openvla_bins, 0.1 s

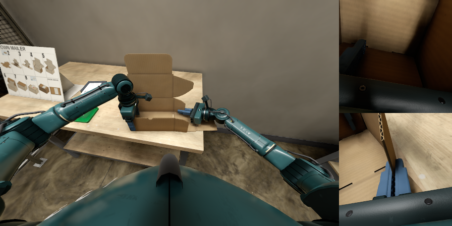R 60 -12 619, -88 -13 46, 42 -69 60, 2. L -171 37 564, 0 68 74, 0 74 -68, 90. Base. Head 0 47. Camera 469, 0 -68 -73

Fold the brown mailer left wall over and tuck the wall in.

128 128 128 128 128 128 0 128 128 128 128 128 128 176 128 128 128 128 128
